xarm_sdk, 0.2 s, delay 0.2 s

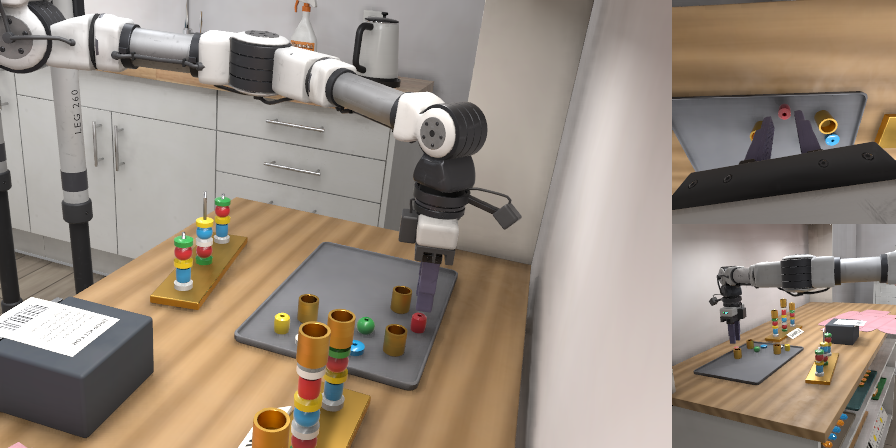R 904 102 60, 0 1 -100, 39 -92 -1, 30. Base. Camera 1141 -587 436, -45 81 -37, 85 52 9
arm.set_servo_cartesian([904.4, 101.7, 59.9, -179.6, -0.2, 23.2])
arm.set_gripper_position(231)
base.move(0.0, 0.0, 0.0)

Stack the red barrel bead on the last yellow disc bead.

arm.set_servo_cartesian([903.2, 101.6, 34.2, -179.6, -0.3, 23.2])
base.move(-0.2, 0.1, 0.0)
